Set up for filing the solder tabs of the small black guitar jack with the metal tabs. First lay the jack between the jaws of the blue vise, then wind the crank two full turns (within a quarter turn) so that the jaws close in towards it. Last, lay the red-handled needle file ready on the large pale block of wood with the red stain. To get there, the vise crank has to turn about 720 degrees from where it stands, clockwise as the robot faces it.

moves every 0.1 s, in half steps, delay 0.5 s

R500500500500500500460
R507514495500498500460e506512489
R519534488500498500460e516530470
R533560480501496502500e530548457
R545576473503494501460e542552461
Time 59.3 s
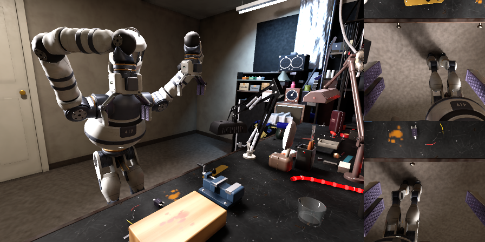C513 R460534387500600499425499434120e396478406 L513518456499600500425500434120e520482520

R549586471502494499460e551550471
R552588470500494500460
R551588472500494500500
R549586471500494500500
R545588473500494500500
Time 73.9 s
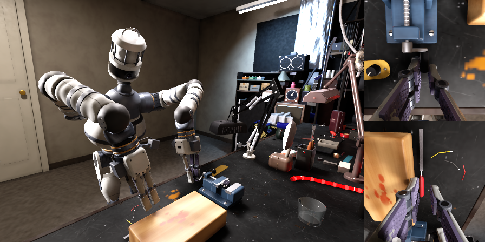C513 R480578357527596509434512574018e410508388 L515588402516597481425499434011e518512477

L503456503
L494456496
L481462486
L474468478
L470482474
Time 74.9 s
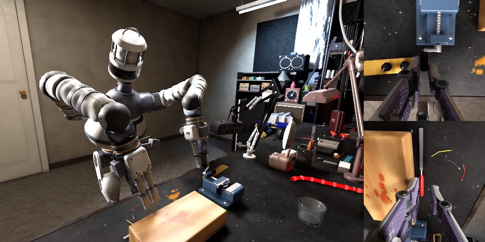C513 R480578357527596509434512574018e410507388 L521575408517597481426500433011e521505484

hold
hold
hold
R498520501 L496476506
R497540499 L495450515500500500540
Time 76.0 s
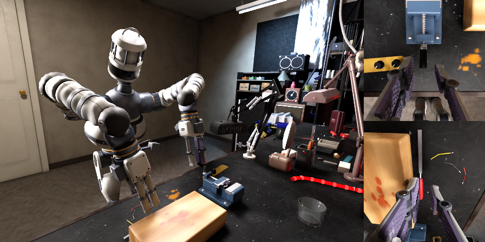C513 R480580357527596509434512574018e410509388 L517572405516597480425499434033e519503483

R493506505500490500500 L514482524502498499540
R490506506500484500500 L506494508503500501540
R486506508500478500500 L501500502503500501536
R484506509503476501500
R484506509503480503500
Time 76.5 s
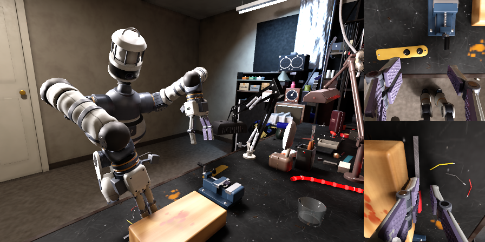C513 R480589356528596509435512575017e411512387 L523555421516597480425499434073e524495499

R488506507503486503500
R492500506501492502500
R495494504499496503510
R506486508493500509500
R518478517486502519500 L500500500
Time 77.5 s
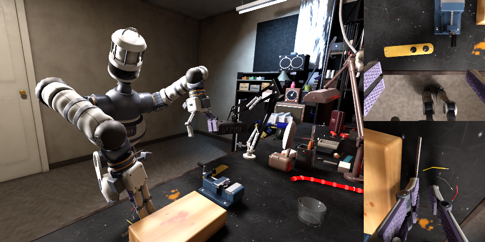C513 R477588359524596513421512560018e409511387 L525553424516597481425499433120e525495502

R507500506
hold
R500500500
hold
R503504497500504500495
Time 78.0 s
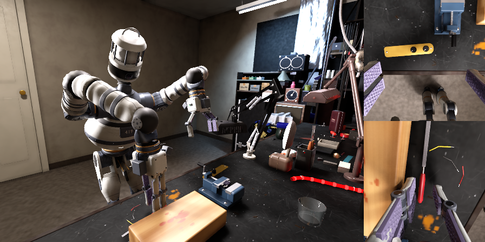C513 R484585364506600497421507560028e423507396 L525553424516597481426499433120e525495502

R507508495500508500500
R508514494500512500500
R505520496500514500500
R501522497500510500500
R502520499500508500500
R502512499
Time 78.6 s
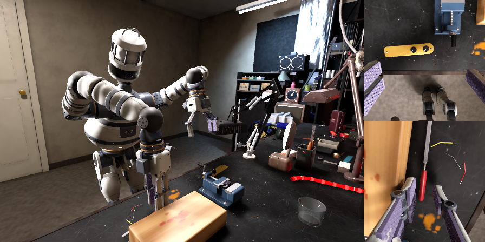C513 R485585364505600496421507561028e425507397 L525553424516597481425499433120e525495502

hold
hold
hold
R500500500500500500484
hold
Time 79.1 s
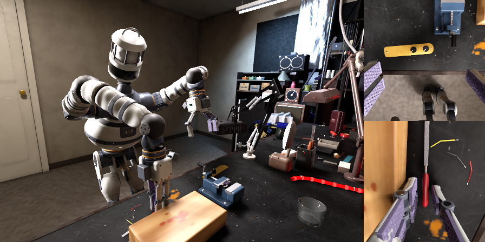C513 R486589364504600495427506568023e427510397 L525553424516597481425499433120e525495502

hold
hold
hold
hold
R500488500497500499500
R503466501497502497496e487478501
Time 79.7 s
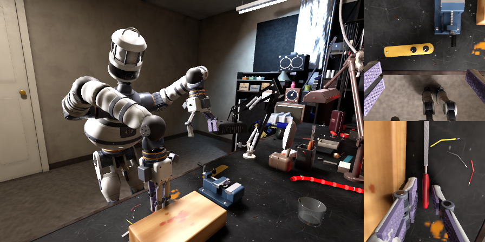C513 R486590364504600495427506568023e428511397 L525553424516597481425499433120e525495502

R511438500493502494500e488464507
R521416498492504490500e490458513
R539418490488506487500e506470519
R565440480485506485500e528502521
R582472473482506483500
R584496472483506485500
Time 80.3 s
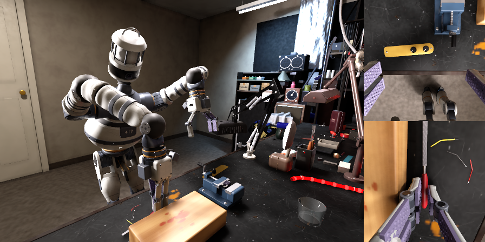C513 R486588364505600494427508568009e427509397 L525553424516597481425499433120e525495502

R568512476486506486500
R547520483489504489500
R527518487493502492500
hold
hold
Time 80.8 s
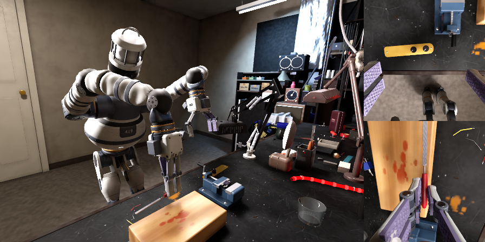C513 R498572360515598484432522570009e430506402 L525553424516597481426499433120e525494502

hold
hold
R500514500
R500524500500500500514
R500522500
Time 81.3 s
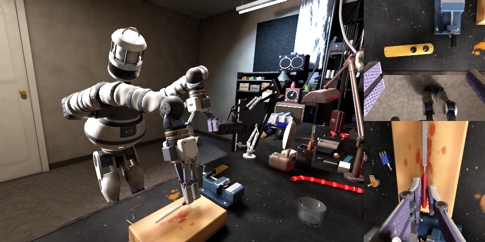C513 R508575357521595476436532570009e438515405 L525553424516597481425499433120e525494502

R500508500
hold
hold
hold
R498496501
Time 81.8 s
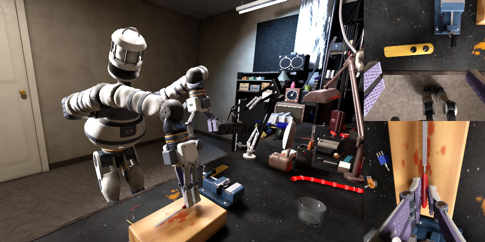C513 R508578357521595476436532570009e438516405 L525553424516597481426499433120e525494502

R492478506
R482454514500500500540
R473432524500500500540
R468418528500500500540
R468418526501500502540
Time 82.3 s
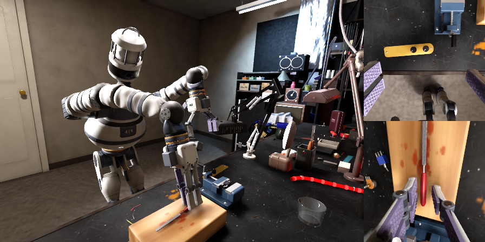C513 R508578357521595476436532570024e438516404 L525553424516597481425499433120e525494502

R470426523501500502540
R477442518503500501540e472462505
R483458511503500501540e478478500
R490478506503500501540
R496492502501500502528
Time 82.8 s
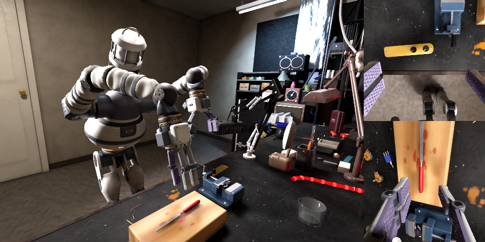C513 R503564361522594475436533570058e431502405 L525553424516597481425499433120e525494502

hold
hold
hold
hold
hold
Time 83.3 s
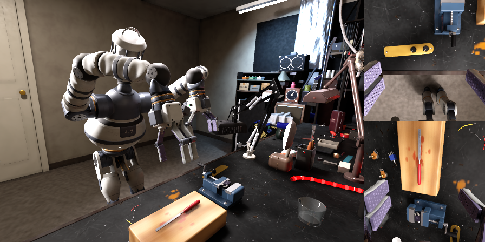C513 R498553364522595476436532570104e425492406 L525553424516597481425499433120e525494502

hold
hold
hold
hold
hold
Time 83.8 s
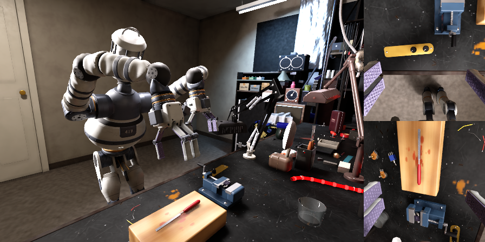C513 R498553364521595476436532570120e425492406 L525553424516597481425499433120e525494502

hold
hold
hold
hold
hold
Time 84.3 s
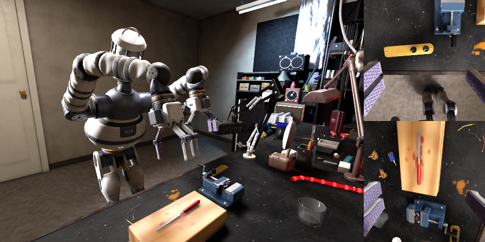C513 R498553364521595476436532570120e425492406 L525553424516597481425499433120e525494502

done
